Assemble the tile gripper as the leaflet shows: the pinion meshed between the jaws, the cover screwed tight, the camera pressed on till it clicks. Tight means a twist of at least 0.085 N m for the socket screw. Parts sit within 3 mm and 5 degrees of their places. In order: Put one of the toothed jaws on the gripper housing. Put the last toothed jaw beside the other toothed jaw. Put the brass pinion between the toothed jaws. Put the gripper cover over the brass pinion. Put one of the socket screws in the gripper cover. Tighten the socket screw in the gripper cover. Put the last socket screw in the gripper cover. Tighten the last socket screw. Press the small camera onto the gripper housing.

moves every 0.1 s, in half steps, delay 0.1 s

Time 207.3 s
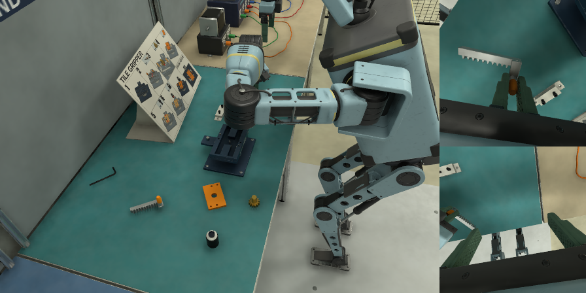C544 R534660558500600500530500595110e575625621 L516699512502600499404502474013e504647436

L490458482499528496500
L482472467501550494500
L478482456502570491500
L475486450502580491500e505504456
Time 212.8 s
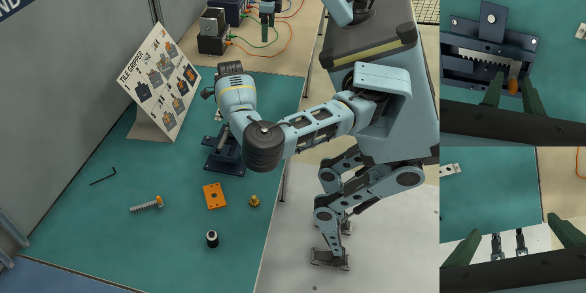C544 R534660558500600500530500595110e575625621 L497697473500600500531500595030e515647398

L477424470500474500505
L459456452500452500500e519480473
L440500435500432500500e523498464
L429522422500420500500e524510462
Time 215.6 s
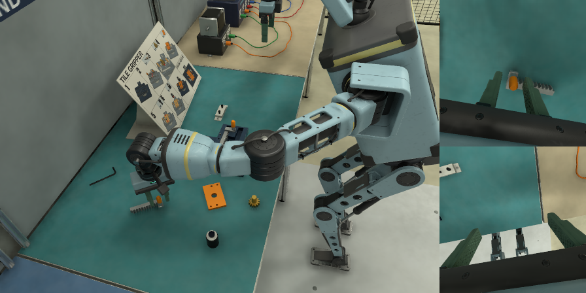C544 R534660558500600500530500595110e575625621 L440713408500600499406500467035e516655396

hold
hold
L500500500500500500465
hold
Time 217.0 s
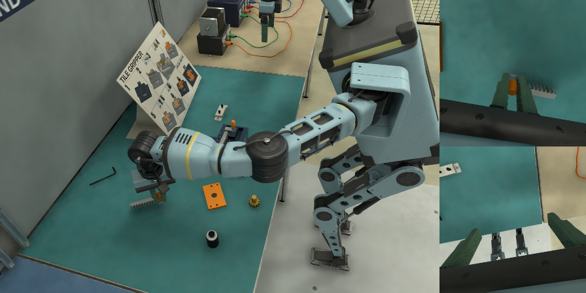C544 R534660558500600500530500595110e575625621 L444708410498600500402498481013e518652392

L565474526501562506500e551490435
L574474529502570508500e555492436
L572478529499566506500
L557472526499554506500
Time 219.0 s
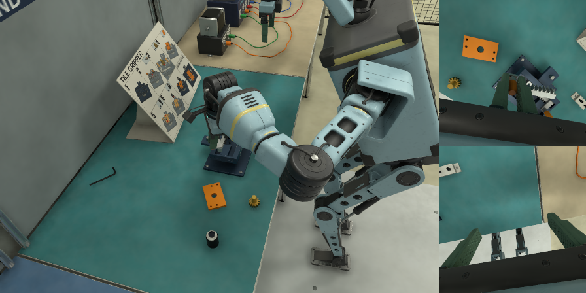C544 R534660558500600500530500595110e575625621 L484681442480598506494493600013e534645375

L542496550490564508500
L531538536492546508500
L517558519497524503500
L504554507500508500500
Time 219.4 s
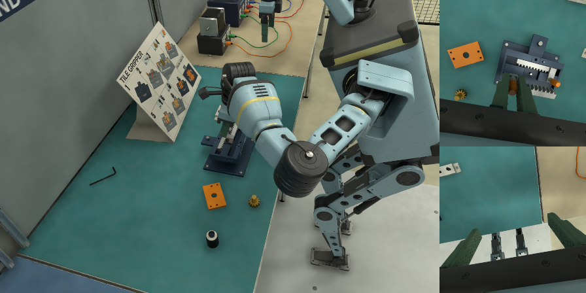C544 R534660558500600500530500595110e575625621 L491688450477597507530500595013e533646376

L498538502
L500522502
L500510500
L500506500
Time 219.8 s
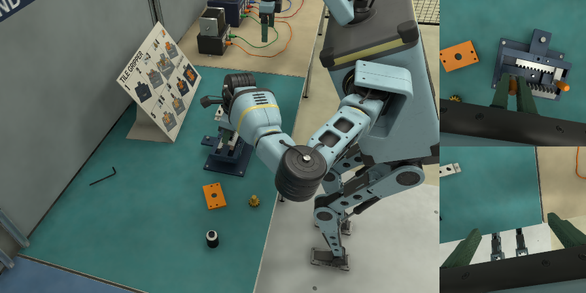C544 R534660558500600500530500595110e575625621 L491692450477597507530500595013e533648376

hold
hold
L500500500
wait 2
L498504498500502502500
L498510498498502502500
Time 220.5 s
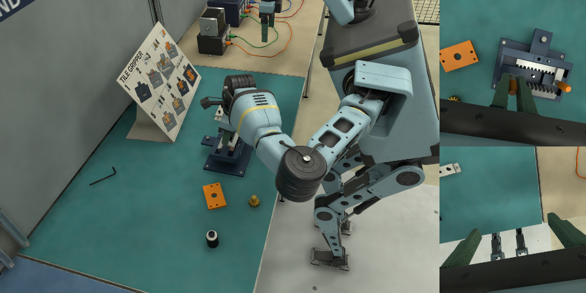C544 R534660558500600500530500595110e575625621 L491693450477597508530500595013e533649376

L500514498
L500512500
L500508500
L502504500
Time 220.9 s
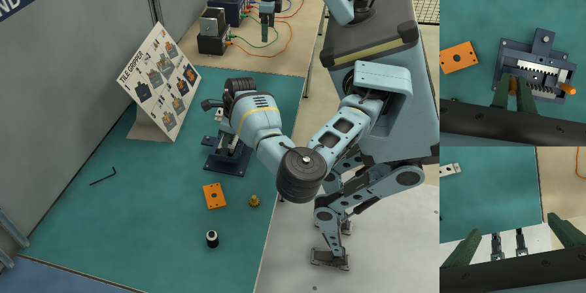C544 R534660558500600500530500595110e575625621 L490695450476597507531501595013e533649376

L503502497
L505500497
L504500499499500494500e497492503
L502504500497500486500
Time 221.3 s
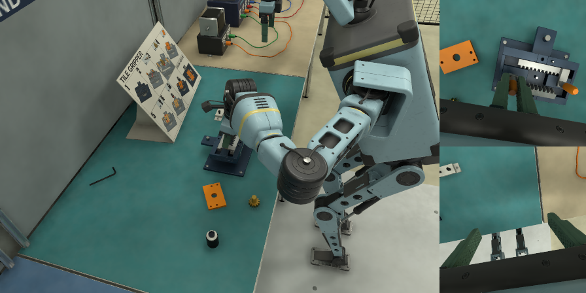C544 R534660558500600500530500595110e575625621 L491696450478597507531500595013e533649375

L498508502494500481500
L495510503493500477500
L495512503493500477500
L494514501494498481500
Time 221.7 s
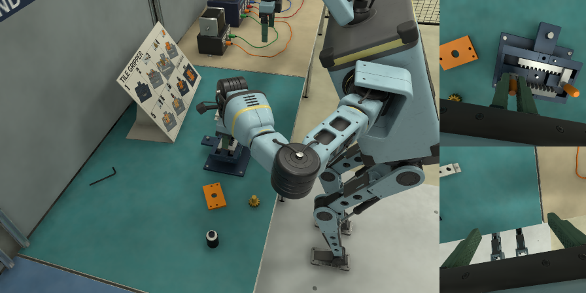C544 R534660558500600500530500595110e575625621 L490698450494600502531500595013e528649380

L494512501495498489500
L496510501499500494500
L496506501
L498504500
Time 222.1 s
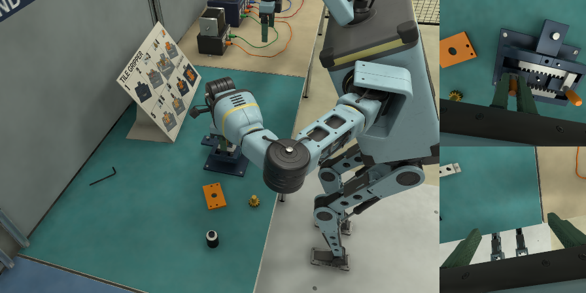C544 R534660558500600500530500595110e575625621 L490700450500600500531500595013e526649382

hold
hold
L498502500500500500517
hold
hold
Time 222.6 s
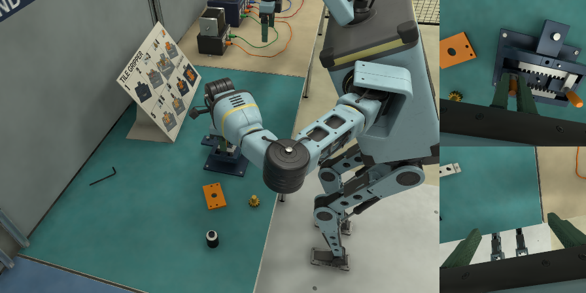C544 R534660558500600500530500595110e575625621 L489700450500600500531500595024e526649383

hold
hold
hold
L502480500
L502458498
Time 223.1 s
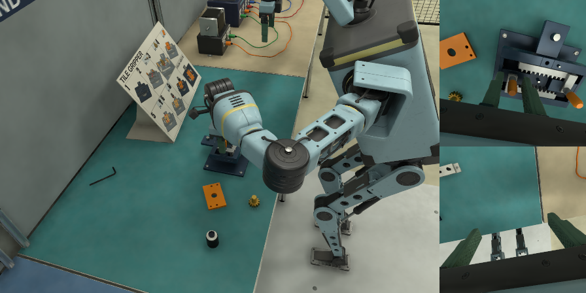C544 R534660558500600500530500595110e575625621 L489699450500600500531500595030e526649383

L508434488500498500500
L514424472500496500506e518474482
L529448444500492500500e542484460
L543486419500490500500
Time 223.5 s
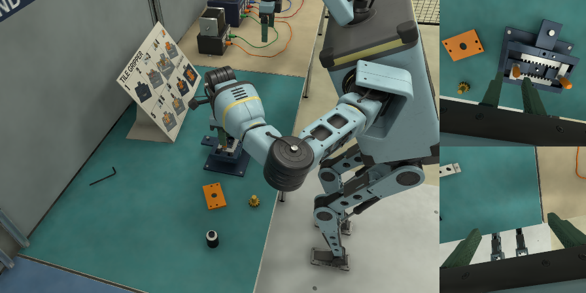C544 R534660558500600500530500595110e575625621 L492686446499600500529500596036e531645378

L549520409500490500500
L547540409500490500500
L546548412500490498500
L546550412500488498500
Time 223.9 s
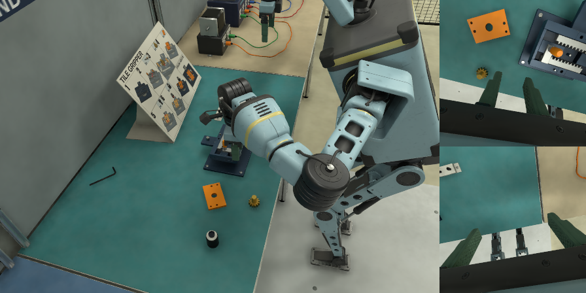C544 R534660558500600500530500595110e575625621 L503692424499600500520500598036e550650364

L545550418500490500500
L542550429498492500500e588520472
L527548455498494500500e556516483
L512542479
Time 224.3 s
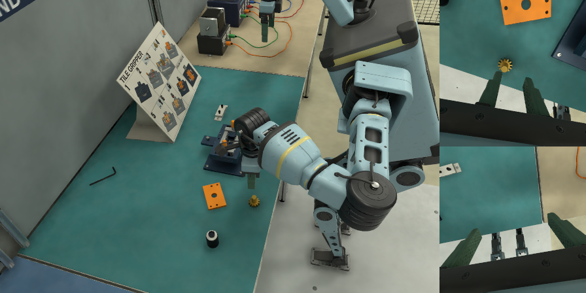C544 R534660558500600500530500595110e575626621 L511702410500600500514500599036e568654358

L501522494
hold
hold
L500500502
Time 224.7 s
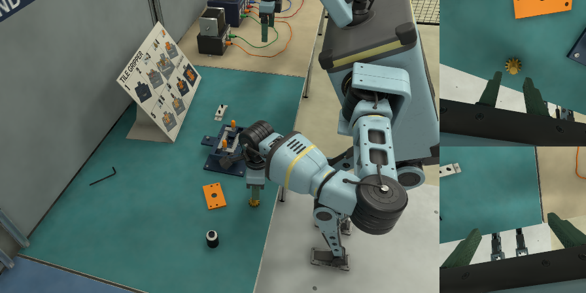C544 R534660558500600500530500595110e575626620 L512706409499600500513500599036e570654358

L498504500
L494524501500500498500
L490542500
L494546499
L498540498
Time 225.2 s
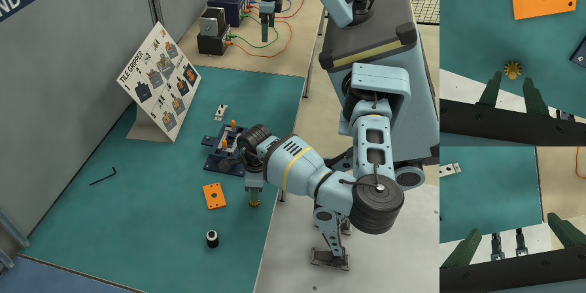C544 R534660558500600500530500595110e575626620 L510714409500600500513500599036e568654358

L500524500
hold
L500500500502500500500
L500498500502500500464
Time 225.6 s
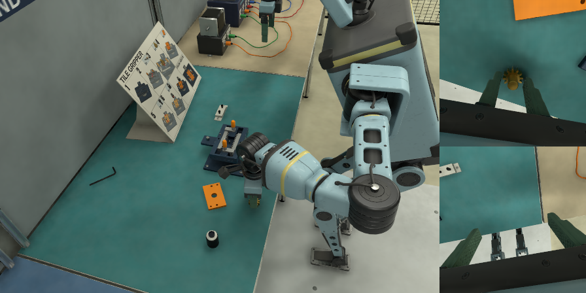C544 R534660558500600500530500595110e575626620 L510717409500600500513500599036e567654358

hold
L500500500
hold
hold
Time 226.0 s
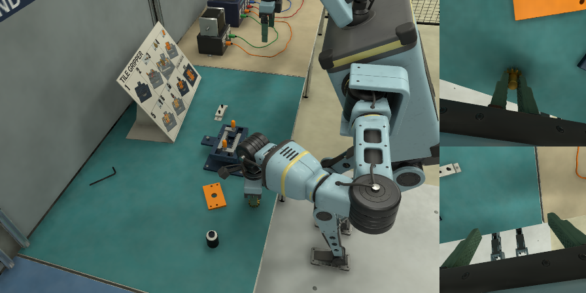C544 R534660558500600500530500595110e575626620 L510716409500600500513500599015e568654358

hold
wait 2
L500484500
L500466502
L503450514
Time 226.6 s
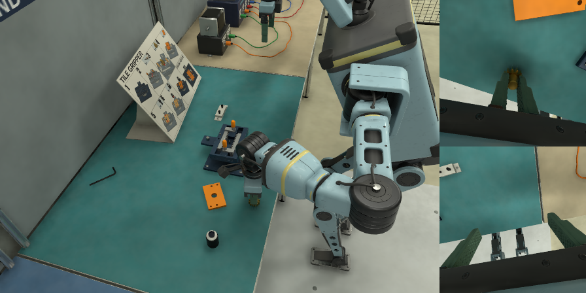C544 R534660558500600500530500595110e575626620 L510712409500600500513499599015e568654358

L506444525500498500500
L506450527
L507464521
L504480509
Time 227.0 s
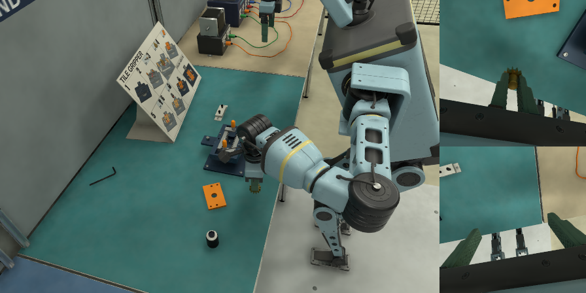C544 R534660558500600500530500595110e575626620 L512702414500600500512500599015e565653359

hold
L500500500
hold
L500496502
L502476508
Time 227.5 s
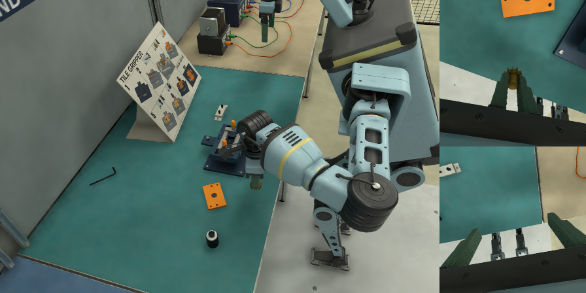C544 R534660558500600500530500595110e575626620 L512702414500600500512499599015e565653359

L505456521
L511452559498498500500
L514458597498494500500e417482531
Re502494500 L493468614500494500500e391472551
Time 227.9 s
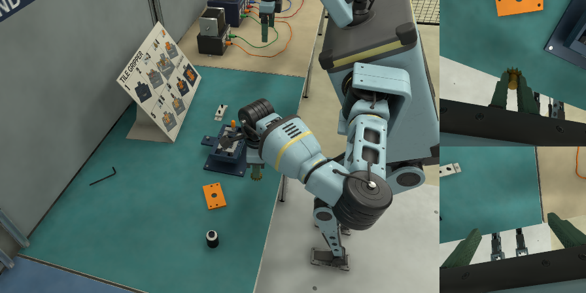C544 R534660558500600500530500595110e575625620 L514694423500600500511500599015e554651363

L467476618502494500500e380468568
L443482611500494500500e385472581
L431486604500496500500e396476587
L429500594500496500500e414484585
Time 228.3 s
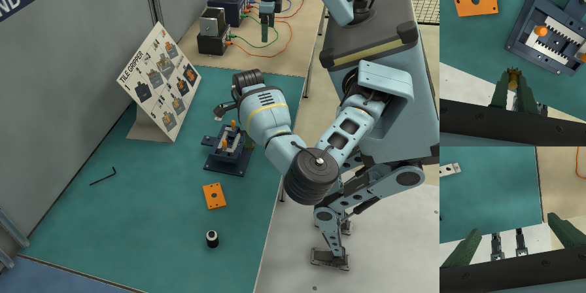C544 R534660558500600500530500595110e575625621 L505688448500600499507501600015e529645380

L434516582500496502500e433494576
L456534551
L480544521
L494536501
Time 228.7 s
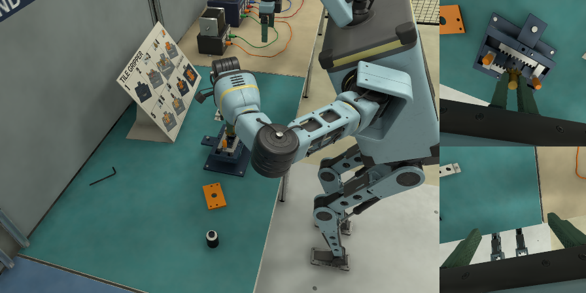C544 R534660558500600500530500595110e575625620 L494693463500600499505501600015e519646391

L499520496
L500510498
L500508500
hold
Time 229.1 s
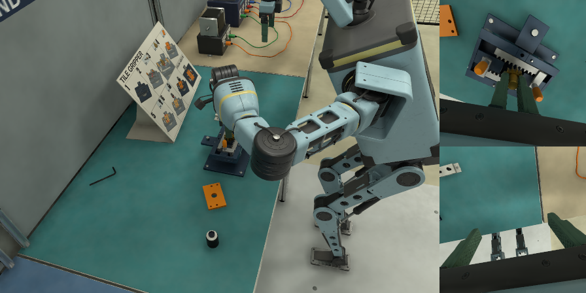C544 R534660558500600500530500595110e575625620 L493698463500600500505500600015e520647390

hold
hold
L499500496502498500500
L499502496502496500500
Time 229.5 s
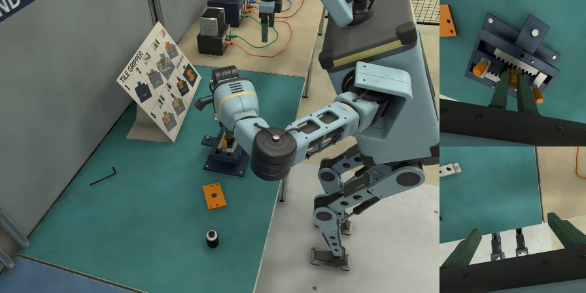C544 R534660558500600500530500595110e575625620 L493698462500600500504500600015e520647390

L499506496
L500508498
L500510500
L500512500
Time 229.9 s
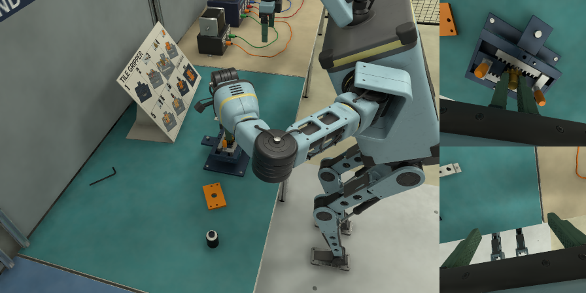C544 R534660558500600500530500595110e575625621 L493700462500600500503500600015e520648389

L500514500
L500516498
L500510498
hold
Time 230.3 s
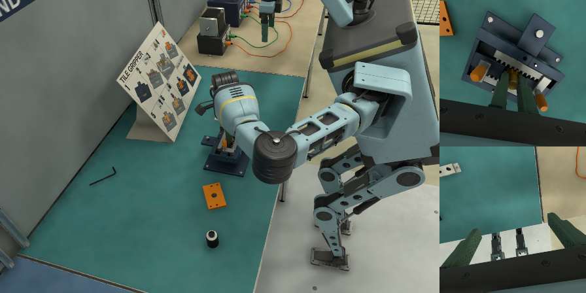C544 R534660558500600500530500595110e575625621 L493703462500600501503499600015e520649389

hold
L498500498500500500515
hold
L500500500
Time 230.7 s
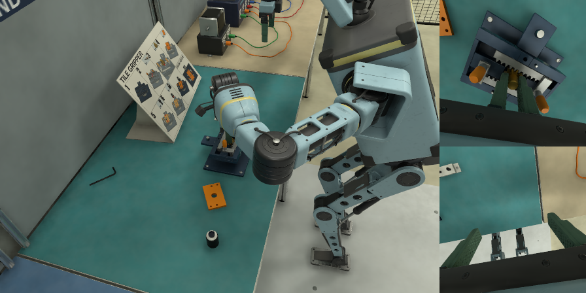C544 R534660558500600500530500595110e575625620 L493703462500600501503499600030e520649389

hold
hold
hold
hold
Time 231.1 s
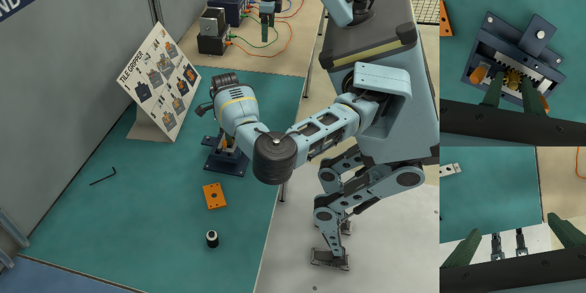C544 R534660558500600500530500595110e575625620 L493703462500600501503499600030e520649389

L500478500
L497452497
L489426488498496500500e504468499
L478416474498494500540e507464494
